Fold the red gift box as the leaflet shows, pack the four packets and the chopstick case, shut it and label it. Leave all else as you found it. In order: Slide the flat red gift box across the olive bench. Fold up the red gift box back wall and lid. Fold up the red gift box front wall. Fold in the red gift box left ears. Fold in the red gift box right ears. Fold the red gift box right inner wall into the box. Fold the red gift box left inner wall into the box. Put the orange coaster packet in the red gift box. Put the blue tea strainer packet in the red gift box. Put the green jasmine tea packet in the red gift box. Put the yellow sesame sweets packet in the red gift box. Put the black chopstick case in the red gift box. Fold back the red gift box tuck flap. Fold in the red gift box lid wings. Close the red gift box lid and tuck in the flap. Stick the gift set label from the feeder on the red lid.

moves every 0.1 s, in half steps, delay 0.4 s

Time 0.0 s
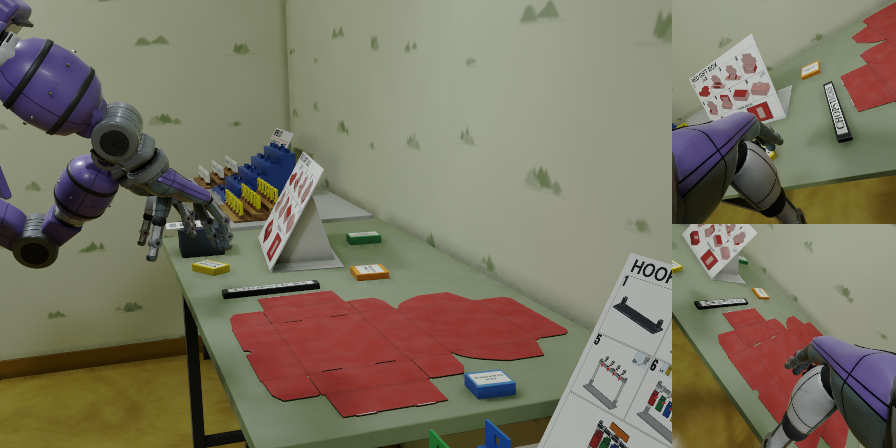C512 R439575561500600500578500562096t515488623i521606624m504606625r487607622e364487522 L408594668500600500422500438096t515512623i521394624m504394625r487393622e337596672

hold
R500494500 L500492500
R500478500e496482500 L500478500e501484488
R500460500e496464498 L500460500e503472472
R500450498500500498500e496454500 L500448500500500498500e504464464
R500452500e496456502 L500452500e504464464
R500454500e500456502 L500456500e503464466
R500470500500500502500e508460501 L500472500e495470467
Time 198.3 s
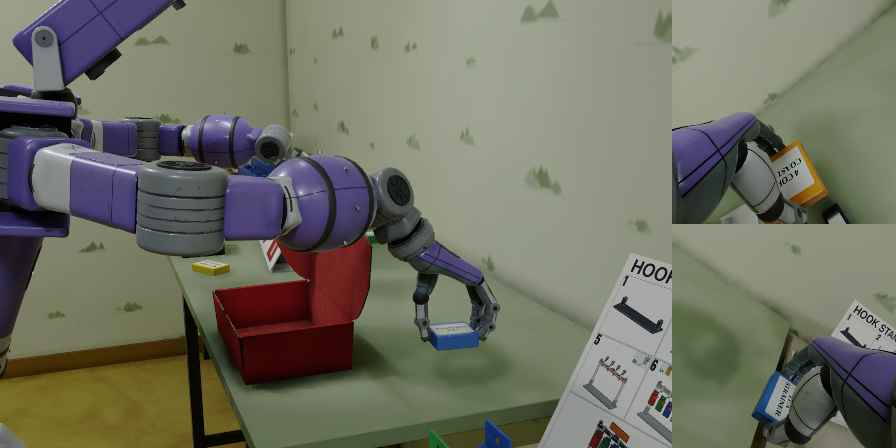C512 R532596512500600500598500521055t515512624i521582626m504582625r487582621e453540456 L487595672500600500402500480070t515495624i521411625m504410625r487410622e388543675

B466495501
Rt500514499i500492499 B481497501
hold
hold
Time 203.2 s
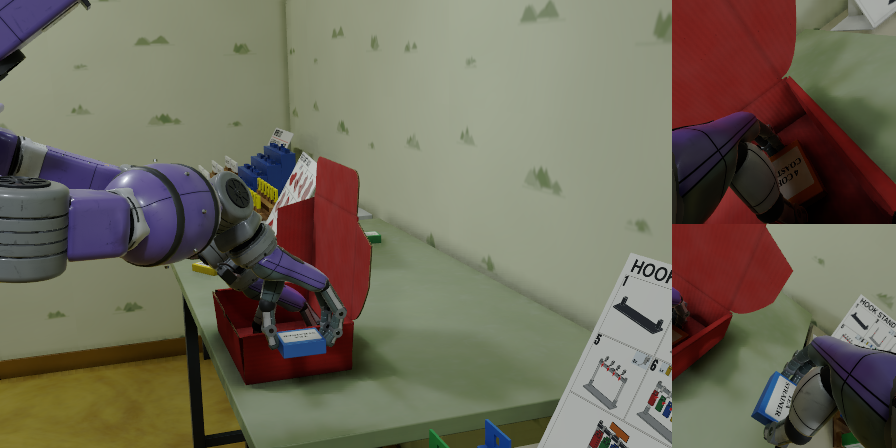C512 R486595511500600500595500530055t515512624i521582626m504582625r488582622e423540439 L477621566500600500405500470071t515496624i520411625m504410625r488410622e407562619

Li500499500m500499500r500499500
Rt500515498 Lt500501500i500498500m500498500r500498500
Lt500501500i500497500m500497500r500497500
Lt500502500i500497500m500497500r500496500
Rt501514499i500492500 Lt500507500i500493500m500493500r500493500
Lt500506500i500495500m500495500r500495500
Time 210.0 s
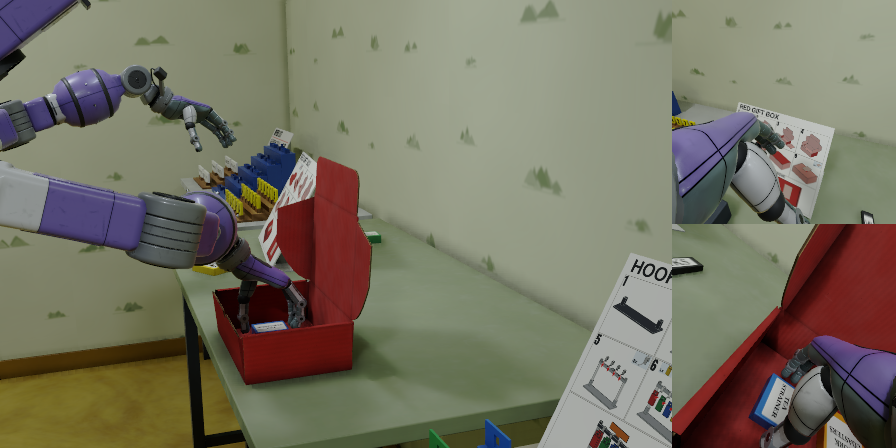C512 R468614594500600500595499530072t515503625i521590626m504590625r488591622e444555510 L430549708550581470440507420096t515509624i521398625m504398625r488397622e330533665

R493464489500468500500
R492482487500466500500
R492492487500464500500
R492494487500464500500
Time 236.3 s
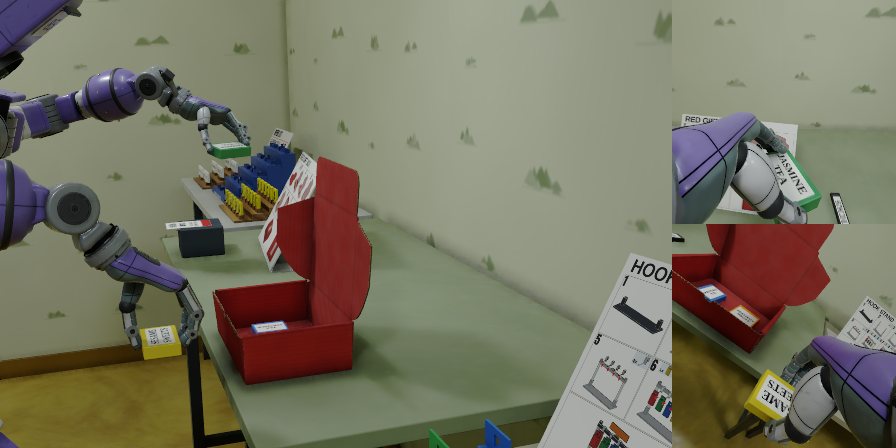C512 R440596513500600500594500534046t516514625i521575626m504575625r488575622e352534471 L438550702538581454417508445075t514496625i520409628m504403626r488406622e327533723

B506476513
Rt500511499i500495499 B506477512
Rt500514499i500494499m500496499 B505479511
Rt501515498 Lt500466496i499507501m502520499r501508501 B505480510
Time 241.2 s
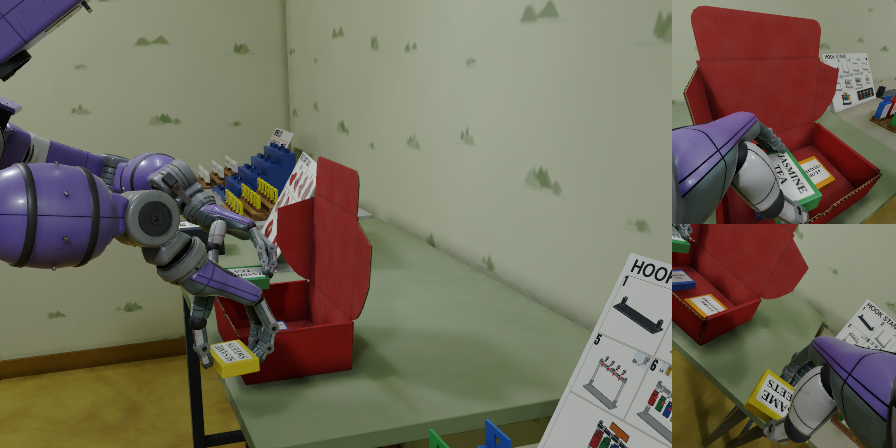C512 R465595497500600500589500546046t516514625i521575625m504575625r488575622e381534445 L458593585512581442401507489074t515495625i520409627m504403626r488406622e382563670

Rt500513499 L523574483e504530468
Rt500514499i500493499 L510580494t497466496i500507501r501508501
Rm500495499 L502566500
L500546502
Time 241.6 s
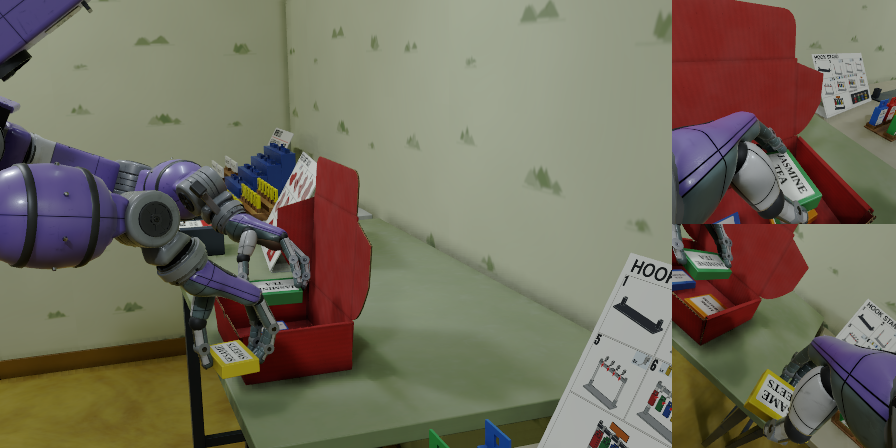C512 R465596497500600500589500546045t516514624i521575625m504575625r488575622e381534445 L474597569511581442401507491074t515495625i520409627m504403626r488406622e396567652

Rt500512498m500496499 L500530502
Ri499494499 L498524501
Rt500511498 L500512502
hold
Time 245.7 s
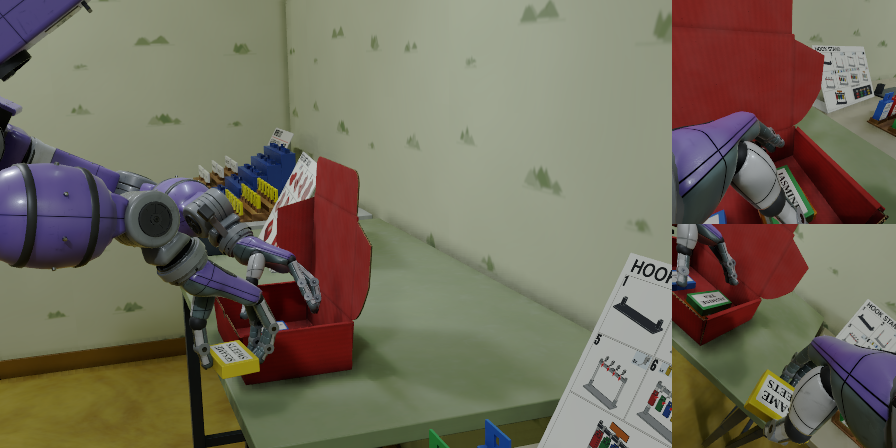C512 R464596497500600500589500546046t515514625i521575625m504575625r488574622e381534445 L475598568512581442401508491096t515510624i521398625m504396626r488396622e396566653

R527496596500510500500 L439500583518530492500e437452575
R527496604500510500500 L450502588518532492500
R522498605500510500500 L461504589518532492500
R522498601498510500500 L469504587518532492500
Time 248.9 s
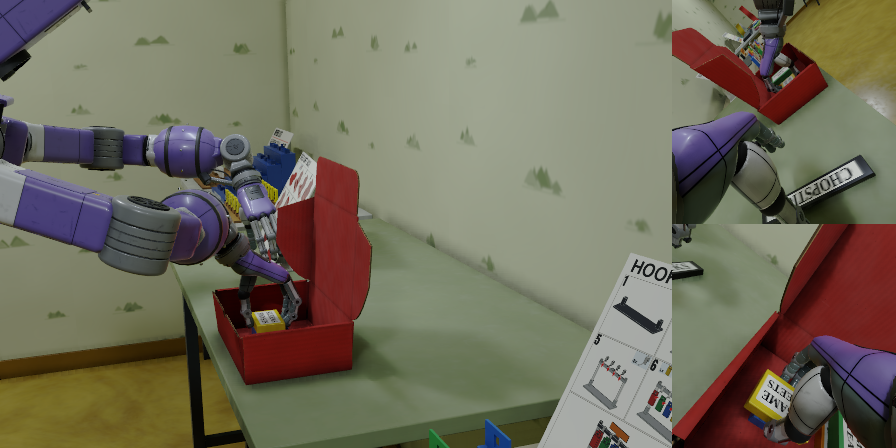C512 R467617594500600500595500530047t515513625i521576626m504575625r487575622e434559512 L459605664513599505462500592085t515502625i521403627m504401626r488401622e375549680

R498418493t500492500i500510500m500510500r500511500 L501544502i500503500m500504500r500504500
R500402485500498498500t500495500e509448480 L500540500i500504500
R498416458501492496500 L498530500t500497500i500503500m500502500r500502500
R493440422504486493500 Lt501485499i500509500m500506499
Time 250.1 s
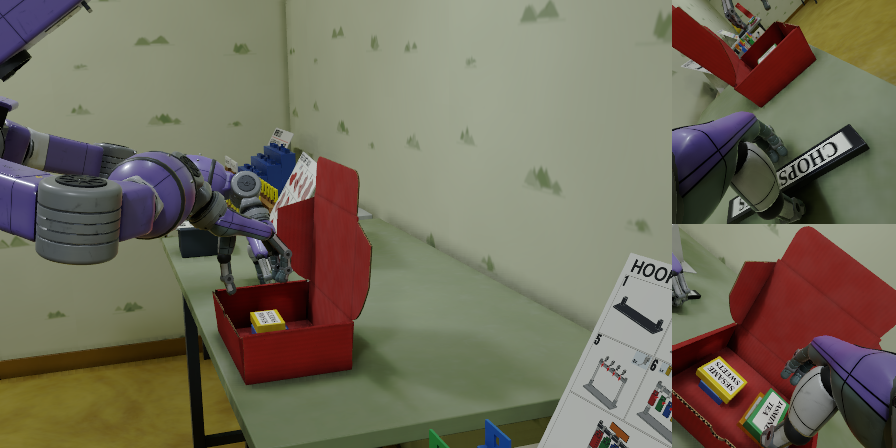C512 R464590562513599509586485549065t515506625i521587626m504587625r488587622e420544472 L461623664513599505463500593060t515490625i521415625m504416625r488415622e380557675

R492488436504488493500 Li501500500
R497496470 L500502500
hold
R502500500
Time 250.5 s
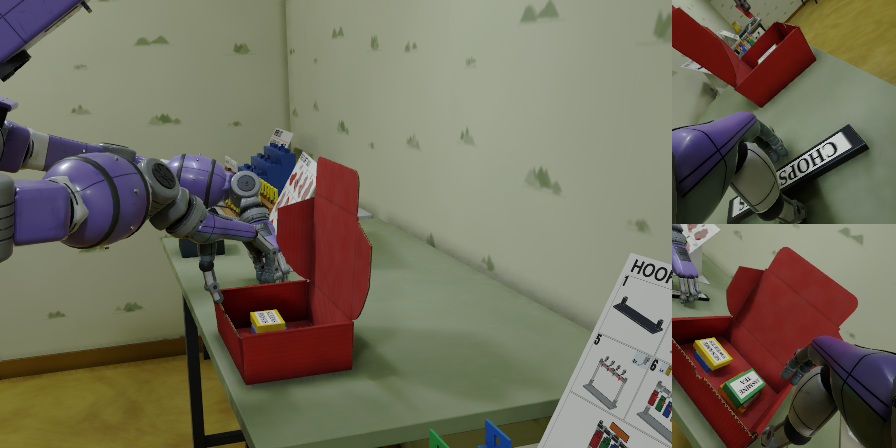C512 R461585540519597515576476560065t515506625i521587626m504587625r488587622e398538452 L461623664513599504463501593061t515491625i521415625m504416625r488415622e380557675

Lt500501500i500501500m500501500
Lt500495500i500506500m500506500r500506500
L500500500t500489500i500512500m500512500r500511500
Li500512500m500512500r500512500
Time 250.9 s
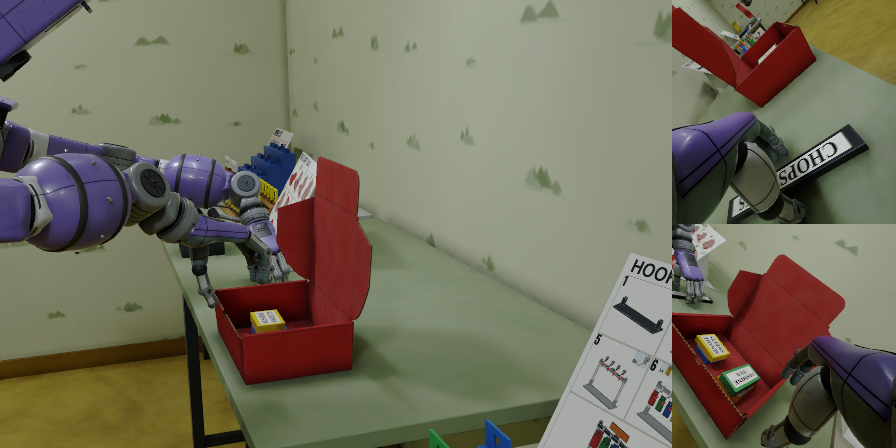C512 R461584537520597516574474561065t515506625i521587626m504587625r488587622e394537450 L461623664513599504463501593060t515491625i521415625m504416625r488415622e379557675

L500500502t500489500i500512500m500512500r500512500
Lt500490500i500512500m500511500r500512500
Lt500490500i500511500m500506500r500506500
Lt500501500i500506500m500501500
Lt500491498i500503499m500504499r500503499
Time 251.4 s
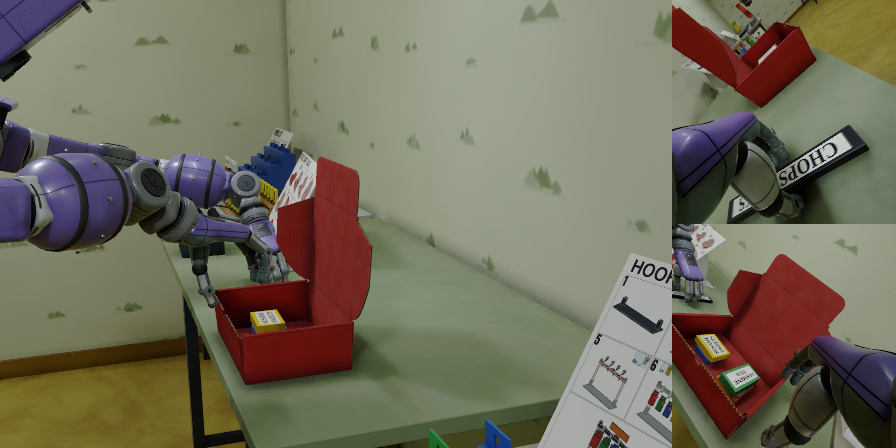C512 R461584537520597516575474561065t515506625i521587626m504587625r488587622e394537450 L461622664513599505463501593040t515481625i521426625m504428625r488426622e379557675

Lt501477493i499509497m500508497r500505498
Lt503465487i499516494m500511496r500505498
Lt503464485i499518493m501512495r500505498
Lt503464485i500520492m501513495
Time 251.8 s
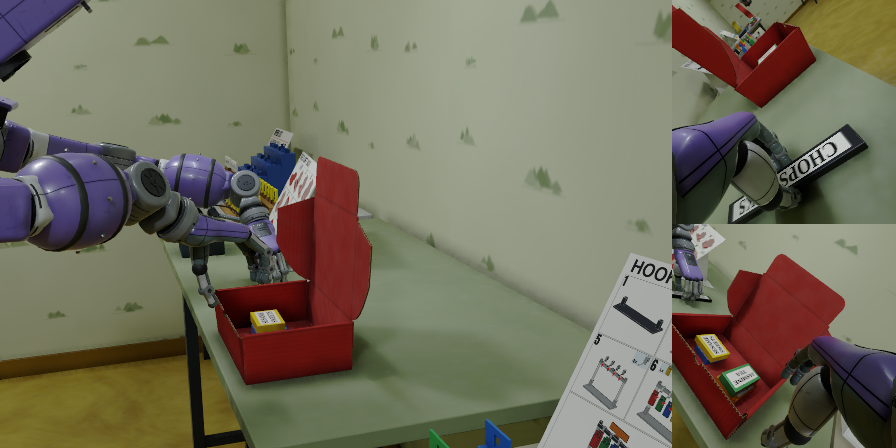C512 R461584537520597516575474561065t515506625i521587626m504587625r488587622e394537450 L461622664513599505463500593028t515478625i521435626m504433626r488433622e379557675

Lt502465486
L498482500t501466486r501503500
L495452497500496500500t500468487i499519493r501502500
L485434494500488500500t500470489i498517494m501512495
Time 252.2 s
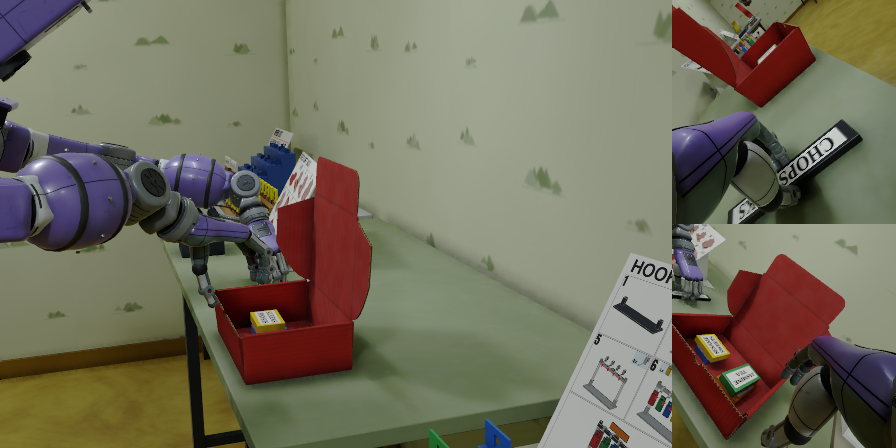C512 R461584537520597516575474561065t515506625i521587626m504587625r488587622e394537450 L461622664513599505463500593024t517473624i520435625m504435626r487436621e379557675

L467434485500476500500t499473490
L458438479500466500500t499474491i499515495m500511495r500501500
L458448473500464500500t499475492m500511496e435460537
L461454467500464500500t499476493i500514496
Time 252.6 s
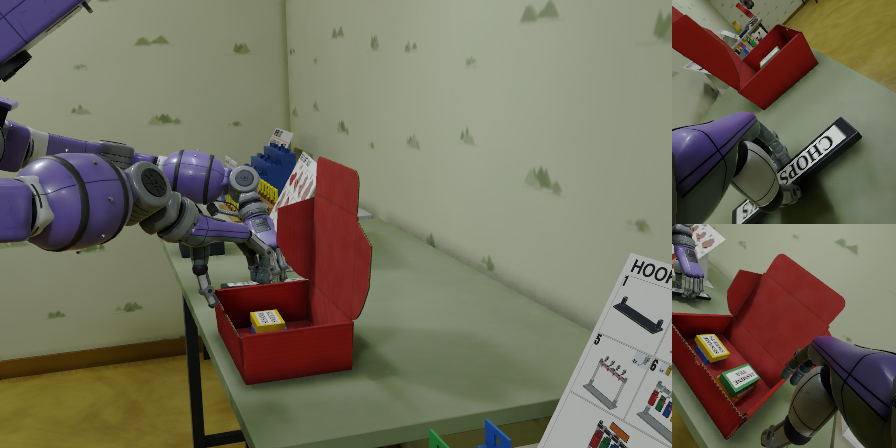C512 R461584537520597516575474561065t515506625i521587626m504587625r488587622e394537450 L460616664513599505461500592024t517474624i522435625m504434626r488437621e375553679

L464462462498464501500
L469472459498464501500t500476493i499513496
L474480456498464501500t500477493m500510496
L481486454498464500500i499512496
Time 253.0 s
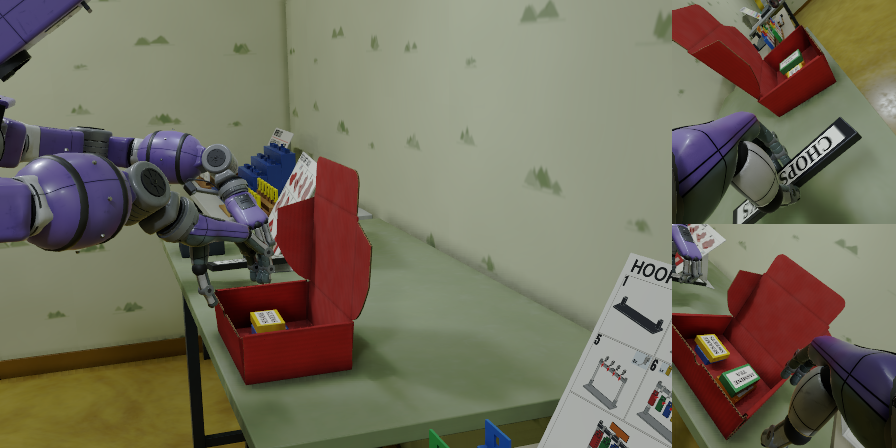C512 R461584537520597516575474561065t515506625i521587626m504587625r488587622e394537450 L452603659511599509440499580024t516474624i521435625m504434626r488437621e361545688

L486490451498464500500r500500501
L488492449500464502500
L491492448500464502500t500476492i499513496m501511495r500501500
L496492445500464500500
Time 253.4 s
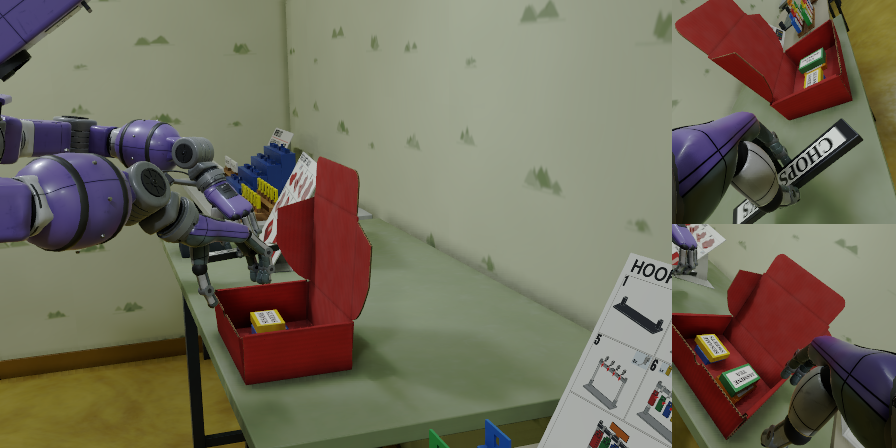C512 R461584537520597516575474561065t515506625i521587626m504587625r488587622e394537450 L445598650508599511421500561025t515474625i521435625m504435626r488437621e355542690

L497494441498462500500e546506483
L507494434498462500500t500474491i500514495r500501500e565508473
L520494431500464500500t501473491i500515495e582512461
L531494419500464500500m501512495e599514445
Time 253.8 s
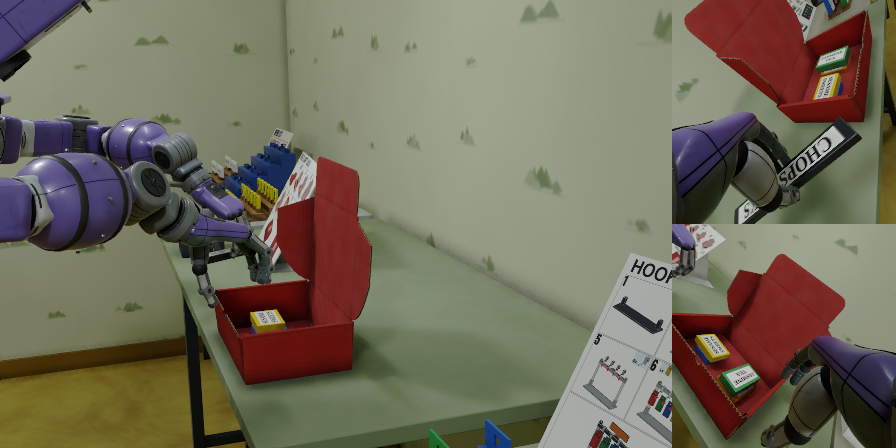C512 R461584537520597516575474561065t515506625i521587626m504587625r488587622e394537450 L443596640505599513407499538024t515474625i521435625m504435626r488437621e360543688

L541498413500468500500t501472490e605514430
L547500405500468500500e606514416
L548500403500468500500t500473491e602512402
L544498410500472500500e585508402
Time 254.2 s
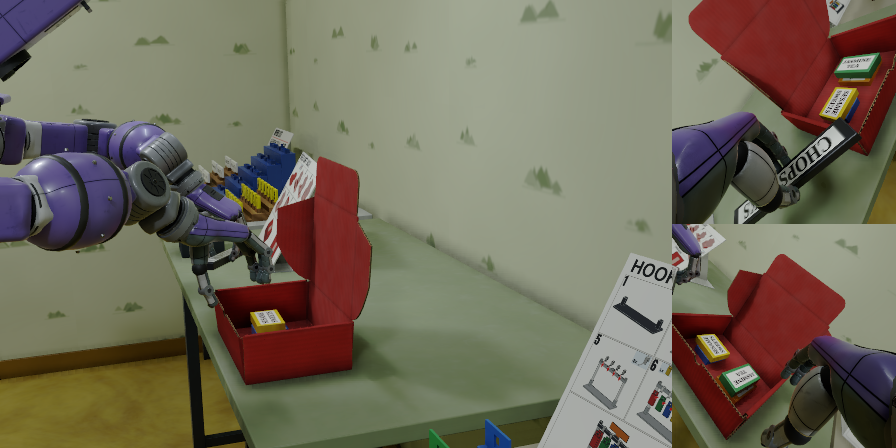C512 R461584537520597516575474561065t515506625i521587626m504587625r488587622e394537450 L444595627502599513401500514024t515474624i521435625m504435626r488437621e371545683

L537502421500476500500e567508410
L526500447500484498500
L510500478t500474491i499514495m500511495
L501500496500498500500
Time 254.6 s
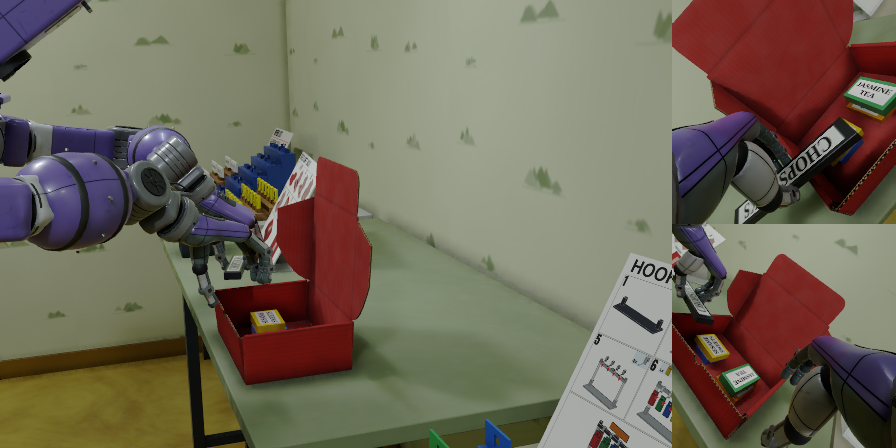C512 R461584537520597516575474561065t515506625i521587626m504587625r488587622e394537450 L455595605498599513401500487024t515474624i521435625m505435626r488437622e397548661

L500500502500500500500t500475492i500513496
Li500514496
Lt501474491 B499498501
B498492502
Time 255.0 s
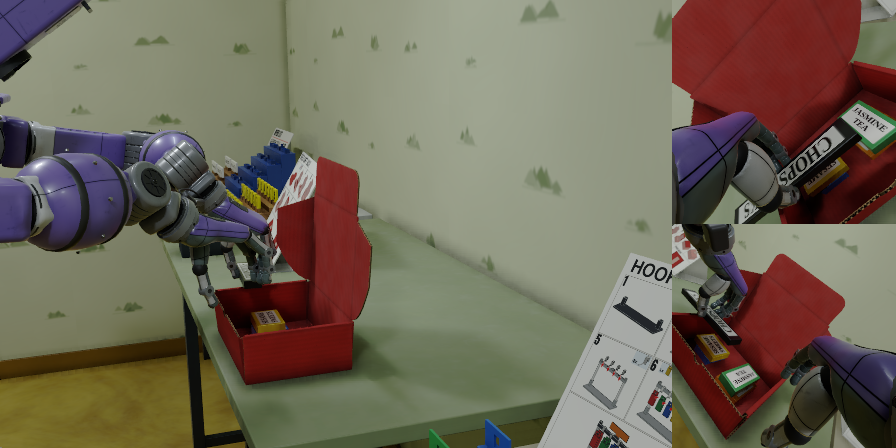C512 R461584537520597516575474561065t515506625i521587626m504587625r488587622e394537450 L459595596497599513403500478024t515474624i521435625m504435626r488437622e403549653

B496484504
Lt501475492 B494477507
B493472509
B492469509
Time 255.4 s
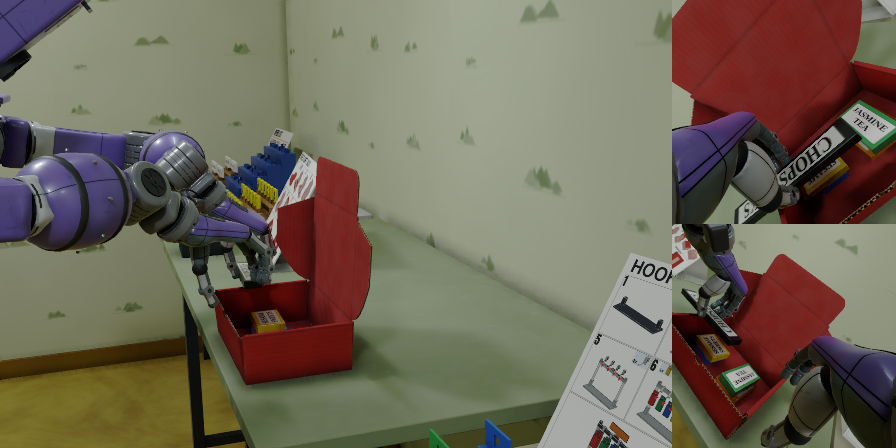C512 R461584537520597516575474561065t515506625i521587626m504587625r488587622e394537450 L459595596497599513403500477024t515474624i521435625m504435626r488437622e402549652

B492468509
B492468509
B492471509
B493476508
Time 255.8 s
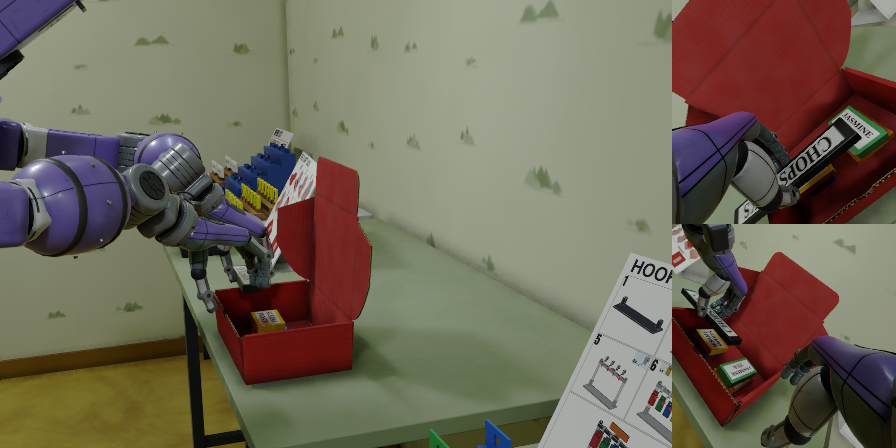C512 R462584528520597516573474563065t515506625i521587626m504587625r488587622e397537439 L459595588497599513403500475024t515474624i521435625m504435626r488437622e400549642

B495482506
B498489503
hold
hold
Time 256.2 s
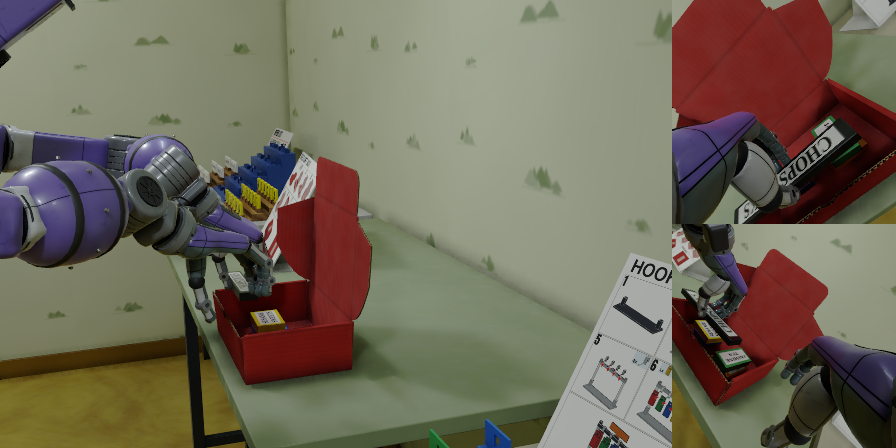C512 R463585518519597517571474565065t515506625i521587626m504587625r488587622e400537428 L458595578496599513404500473024t515474624i521435625m504435626r488437622e398549630

hold
hold
hold
hold
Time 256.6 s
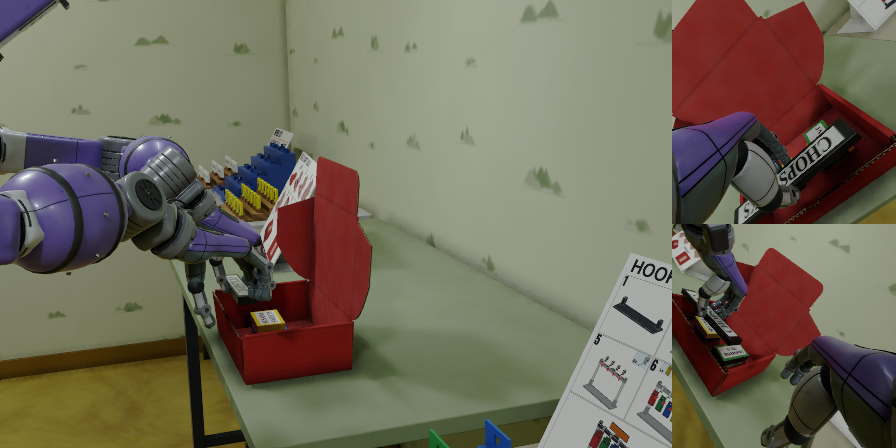C512 R463585515519597517571474566065t515506625i521587626m504587625r488587622e401537425 L458595574496599513404500472024t515474624i521435625m504435626r488437622e398549628

hold
L526498504504500501500
L555498505508498502500
L568504505510498503500
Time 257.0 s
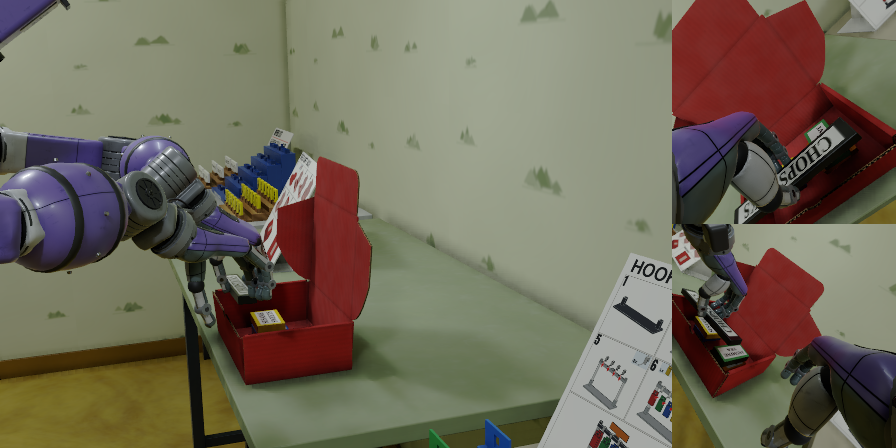C512 R463584515519597517571474566065t515506625i521587626m504587625r488587622e401537425 L458595575496599513404500472024t515474624i521435625m504435626r488437622e398549628

L561516507510498503500
L544536506
L523554501504500499500e507518479
L509558499
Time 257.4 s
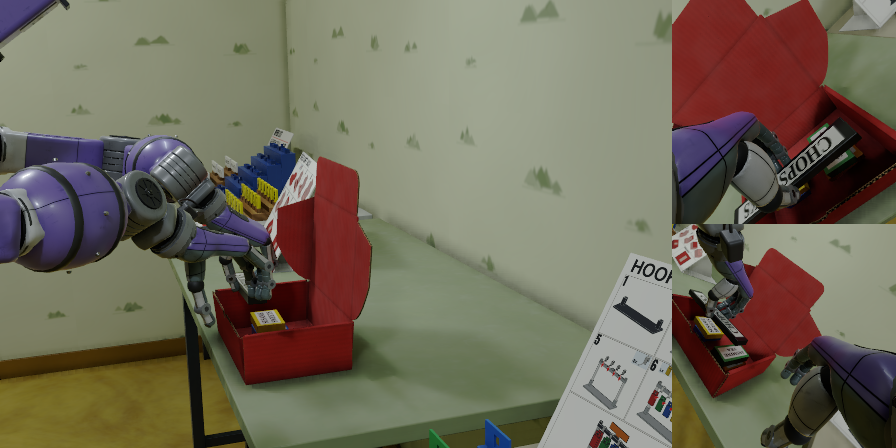C512 R463584516519597517571474566065t515506625i521587626m504587625r488587622e401537425 L463595576495599515404500471024t515474624i521435625m504435626r488437622e400548625

L503550499
L499538502
L497526501
hold
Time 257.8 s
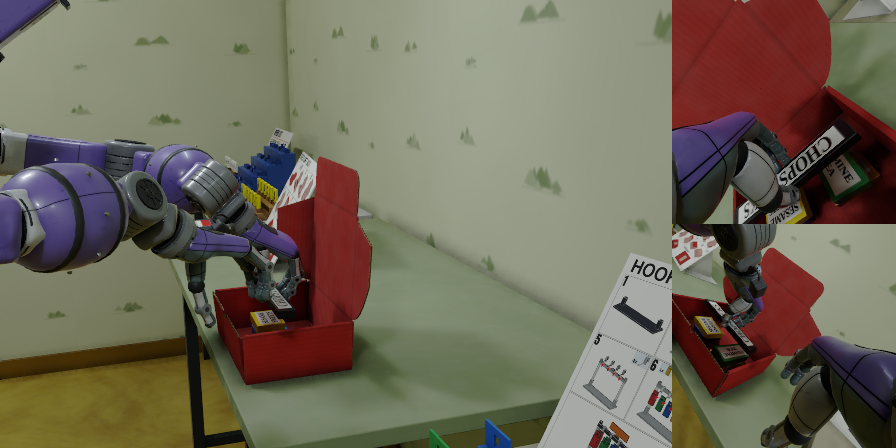C512 R463585515519597517571474566065t515506625i521587626m504587625r488587622e401537425 L473603577493598521404499471024t515474624i521435625m504435626r488437622e403551617

L500504500
hold
hold
L499504502t500482495i499510497m500509496
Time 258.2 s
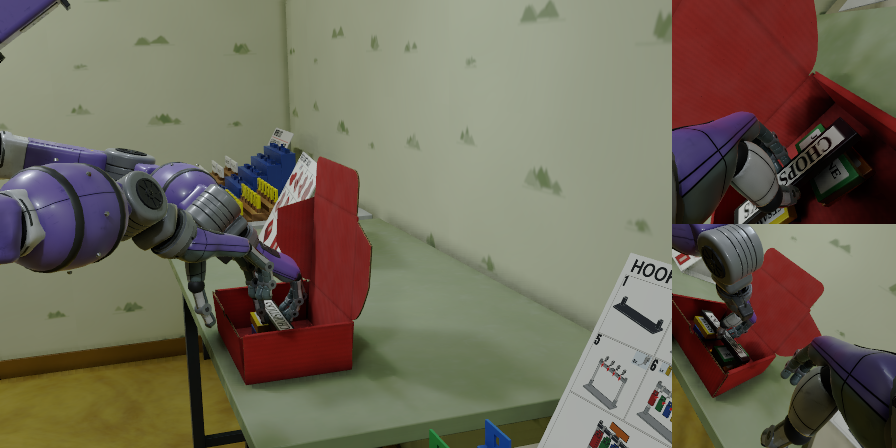C512 R463584515519597517571474566065t515506625i521587626m504587625r488587622e401537425 L473611577493598521404500471024t515474624i521435625m504435626r488437622e403554617

L499506504t500494499i500504499m500503499r500501500
Lt500501500i500499500m500499500r500499500
Lt500501500r500498500
Lt500501500i500498500m500498500r500497500
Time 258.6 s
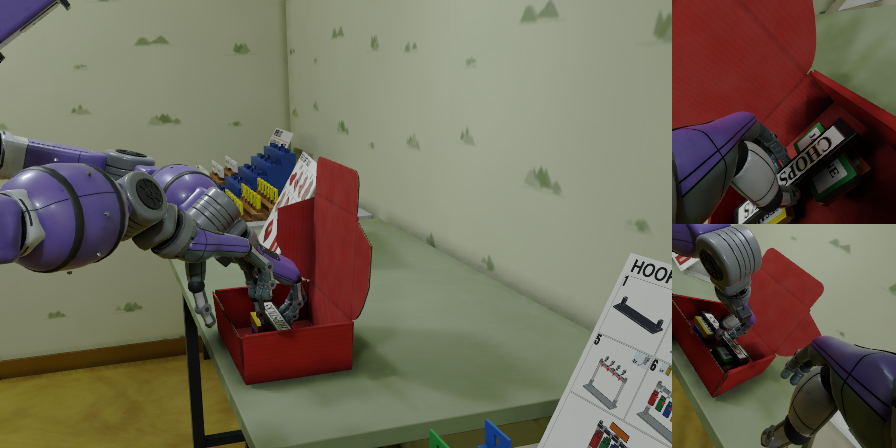C512 R463584515519597517571474566065t515506625i521587626m504587625r488587622e401537425 L473611577494598521404500471025t515474624i521435625m504435626r488437622e403554617

Lt500501500i500498500m500498500r500497500
Lt500504500i500494500m500494500r500493500
Lt500507500i500491500m500491500r500489500
Lt500506500m500493499r500490500
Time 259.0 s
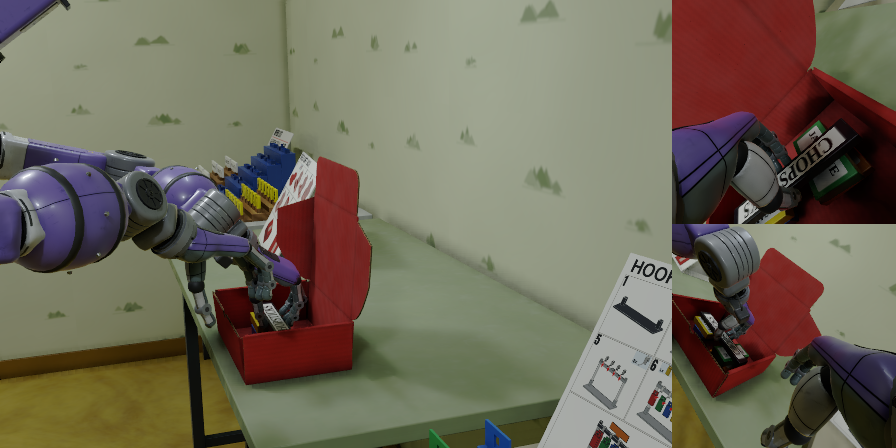C512 R463584515519597517571474566065t515506625i521587626m504587625r488587622e401537425 L473612577494598521404500471029t515477625i521433626m504433626r488436622e402555617

Lt500503500
hold
Rm500499500r500499500 Lt500499500i500501500r500501500
Rt500506500i500494500m500495500r500495500 Lt500501500i500499500m500499500r500499500
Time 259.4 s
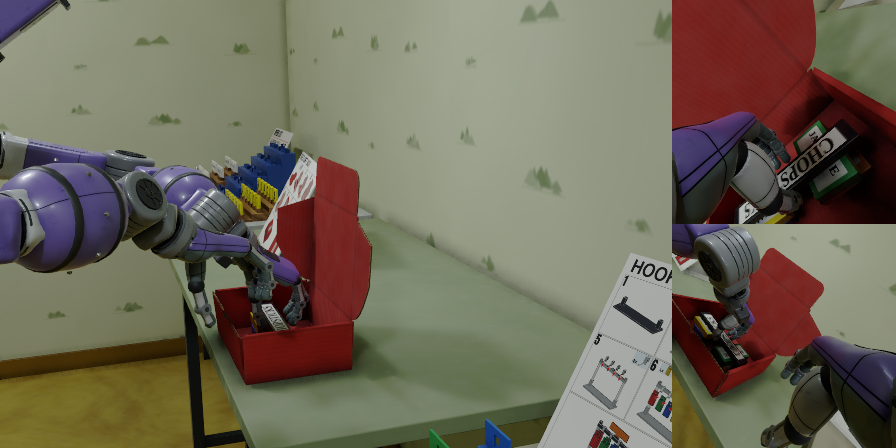C512 R463584515519597517571474566065t515506625i521587626m504587625r488587622e401537425 L473612577494598521404500471043t515483625i521425626m504425626r487425622e402555617

Rt500509500i500491500
Rt500504500i500496500m500495500r500495500 Li500498500m500499500r500498500
Rt500503500i500496500m500495500r500495500
Rt500500499m500499500
Rt500511499i500492499m500498500
